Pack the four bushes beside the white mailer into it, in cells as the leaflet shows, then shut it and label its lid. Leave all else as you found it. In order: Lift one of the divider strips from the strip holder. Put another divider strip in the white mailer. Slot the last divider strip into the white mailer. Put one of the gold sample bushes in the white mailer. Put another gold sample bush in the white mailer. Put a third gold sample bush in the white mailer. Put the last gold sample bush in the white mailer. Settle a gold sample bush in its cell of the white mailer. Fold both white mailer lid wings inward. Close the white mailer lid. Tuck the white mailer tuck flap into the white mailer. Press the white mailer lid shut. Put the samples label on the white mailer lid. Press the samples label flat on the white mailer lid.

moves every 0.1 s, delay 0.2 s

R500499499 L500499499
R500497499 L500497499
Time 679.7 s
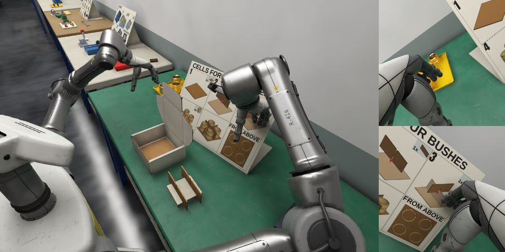C539 R546611384501600500574500568103t509490633i525612635m507613635r489613631e556595291 L450616465501600500427501432104t509510633i525388635m507387635r489387631e361621454

R500493498e500495501 L500493498e502495501
R499488498e501489501 L499487498e501489500
R499482498e501483501 L499481498e501483500
R500477498e500479501 L500477498e502479501
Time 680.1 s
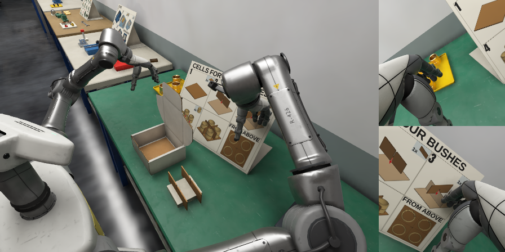C539 R546609384501600500574500568103t509490633i525612635m507613635r489613631e556594291 L450614465501600500427501432104t509510633i525388635m507387635r489387631e361620454

R500472499e499476502 L500472499e504476501
R500471499e499476502 L500471499e504475501
R500474499e500478502 L500474499e503477501
R500476498e500478501 L499475498e503478501
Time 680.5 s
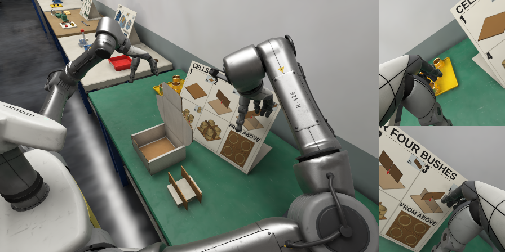C539 R546599384501600500574500568103t509490633i525612635m507613635r489613631e556585291 L450604465501600500427501432104t509510633i525388635m507387635r489387631e361611454

R500477498e500478501 L499476498e502479501
R499477498e500479501 L500476498e502479501
R499478499e500480501 L500478499e502480501
R500479499e500481501 L500479499e502480501
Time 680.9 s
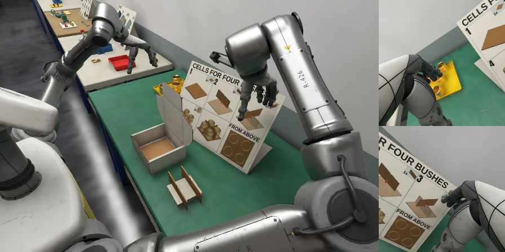C539 R546589384501600500574500568103t509490633i525612635m507613635r489613631e555575291 L450594465501600500427501432104t509510633i525388635m507387635r489387631e362601454

R500480499e500482501 L500480499e502481501
R500481498e501483501 L500481498e502482501
R500478498e500480501 L499478498e502480501
R500478498e500480501 L499477498e502480501
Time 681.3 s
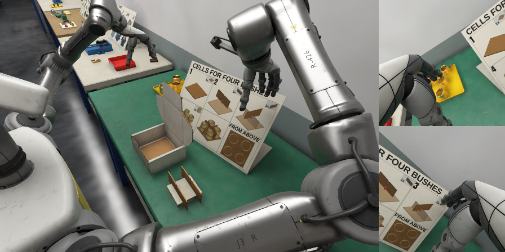C539 R546581384501600500574500568103t509490633i525612635m507613635r489613631e555566291 L450586465501600500427501432104t509510633i525388635m507387635r489387631e362592454

R499479498e500481501 L499478498e503481501
R499480499e500482502 L500480499e503482501
R500480499e500482502 L500480499e502482501
R500482499e501483501 L500482499e501482501
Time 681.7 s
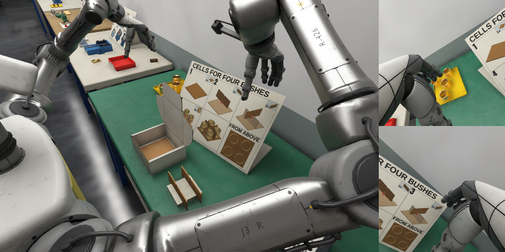C539 R546572384501600500574500568103t509490633i525612635m507613635r489613631e555558291 L450577465501600500427501432104t509510633i525388635m507387635r489387631e362584454

R500486498e502485500 L500486498e499485500
R500492498 L500492498
hold
hold
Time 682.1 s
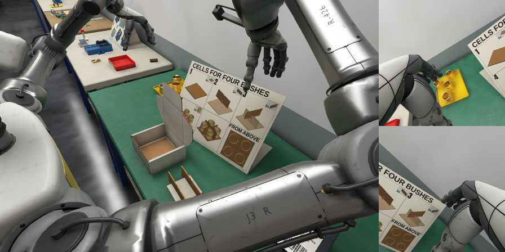C539 R546566384501600500574500568103t509490633i525612635m507613635r489613631e556550291 L450571465501600500427501432104t509510633i525388635m507387635r489387631e361576454

hold
L499498498
hold
B498504495
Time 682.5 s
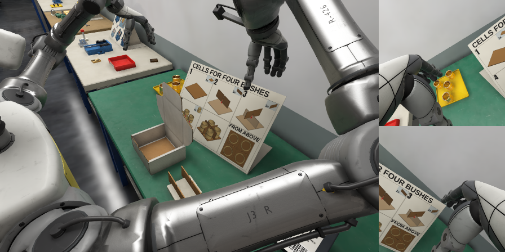C539 R546566384501600500574500568103t509490633i525612635m507613635r489613631e556549291 L450571465501600500427501432104t509510633i525388635m507387635r489387631e361575454

B492513483
B484526466
B478539451
B474548440
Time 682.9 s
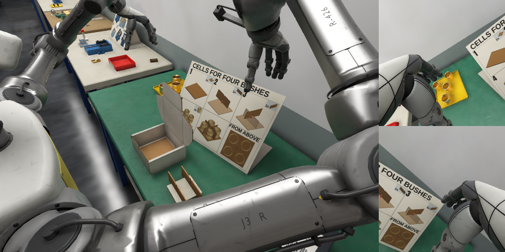C539 R546566381500600500576500565103t509490633i525612635m507613635r489613631e553549289 L452571465501600500425501434104t509510633i525388635m507387635r489387631e362575455

R495498501 B472552434
B472552434
B474548439
B478540449
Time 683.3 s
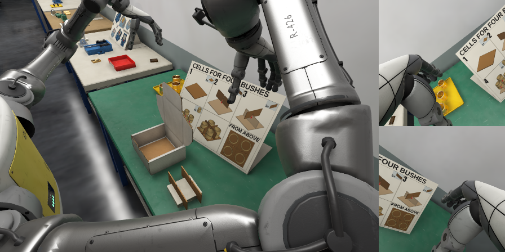C539 R534565364501600500586499551103t509490633i525612635m507613635r489613631e529549273 L457570463501600500415501448104t509510633i525388635m507387635r489387631e367575468

B484528464
B491514481
hold
hold
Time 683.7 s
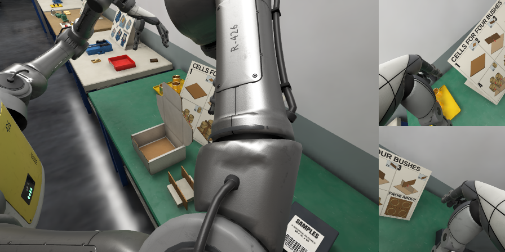C539 R525565353501600499592499539103t509490633i525612635m507613635r489613631e505550262 L462571461501600499408501460104t509510633i525388635m507387635r489387631e375575479

hold
hold
hold
hold
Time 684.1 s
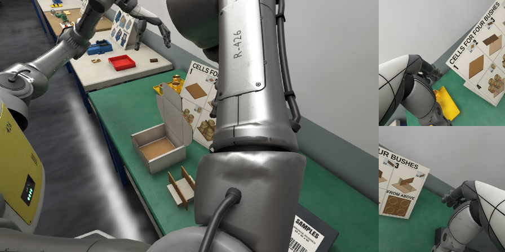C539 R527566351500600500592500539103t509490633i525612635m507613635r489613631e504550261 L463571460501600500408501460104t509510633i525388635m507387635r489387631e375575479

hold
hold
hold
Lr500504501
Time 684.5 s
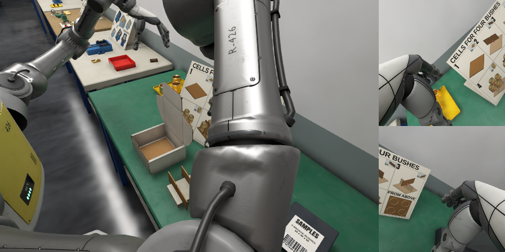C539 R526565352501600499592500539103t509490633i525612635m507613635r489613631e504549261 L462571460501600499408501460104t509510633i525388635m507387635r489387631e375575479

Lr499525499
Li501500500r499561478
Lr500563450
Lr502538444
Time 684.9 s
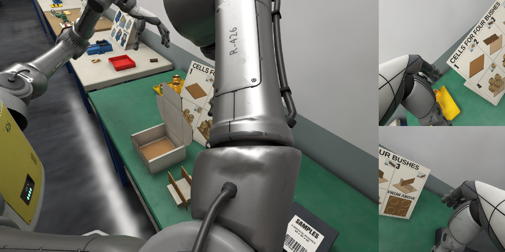C539 R526565352501600499592500539103t509490633i525612635m507613635r489613631e504549261 L462571460501600499408501460104t509510633i525388635m507387635r488404632e375575479

hold
Lr501499488
Lr500500496
hold
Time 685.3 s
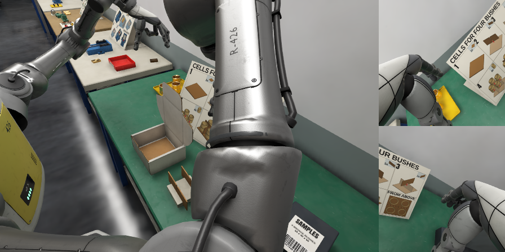C539 R526565352501600499592500539103t509490633i525612635m507613635r489613631e504549261 L462571460501600500408501460104t509510633i526388635m507387635r489456574e375575479

Rr500496501
Rr499475498
Ri501500500r499439478
Rr500437450
Rr502462445
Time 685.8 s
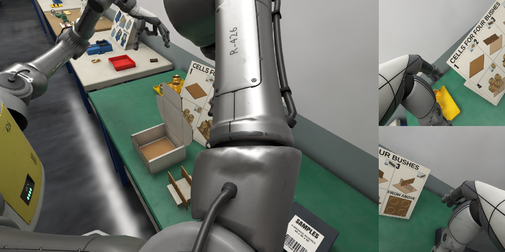C539 R526565352501600499592500539103t509490633i525612635m507613635r488595631e504549261 L462571460501600500408501460104t509510633i526388635m507387635r489457571e375575479

Rr502490464
Rr501501488
Rr500500496
hold
